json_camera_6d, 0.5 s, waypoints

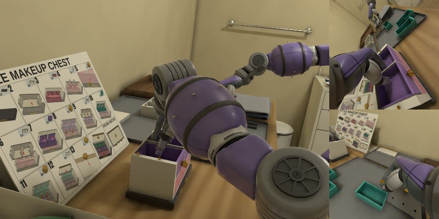R 185 3 1137, -22 97 -10, -97 -22 7, 2, tips 15 35 125, 16 60 126, 7 45 63, -10 42 57. L -6 90 777, -33 87 36, -24 29 -93, 30, tips 15 -24 125, 21 -69 125, 4 -69 125, -13 -70 122. Base. Camera 426, 9 -94 -32
{"right": {"position": [0.185, 0.003, 1.137], "rotation": [-0.046, -0.112, -0.993, -0.974, -0.218, 0.070], "gripper": 0.002, "thumb": [0.015, 0.035, 0.125], "index": [0.016, 0.060, 0.126], "middle": [0.007, 0.045, 0.063], "ring": [-0.010, 0.042, 0.057]}, "left": {"position": [-0.006, 0.090, 0.777], "rotation": [0.912, 0.392, -0.119, -0.244, 0.287, -0.926], "gripper": 0.030, "thumb": [0.015, -0.024, 0.125], "index": [0.021, -0.069, 0.125], "middle": [0.004, -0.069, 0.125], "ring": [-0.013, -0.070, 0.122]}, "base": [0.000, 0.000, 0.000]}

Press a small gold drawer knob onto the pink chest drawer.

{"right": {"position": [0.156, 0.026, 1.011], "rotation": [0.337, 0.335, -0.880, -0.862, -0.266, -0.431], "gripper": 0.000, "thumb": [0.016, 0.042, 0.122], "index": [0.017, 0.052, 0.123], "middle": [0.007, 0.045, 0.063], "ring": [-0.010, 0.042, 0.057]}, "left": {"position": [-0.006, 0.090, 0.777], "rotation": [0.912, 0.392, -0.119, -0.244, 0.287, -0.926], "gripper": 0.030, "thumb": [0.015, -0.025, 0.124], "index": [0.021, -0.069, 0.125], "middle": [0.004, -0.069, 0.125], "ring": [-0.013, -0.070, 0.122]}, "base": [0.000, 0.000, 0.000]}
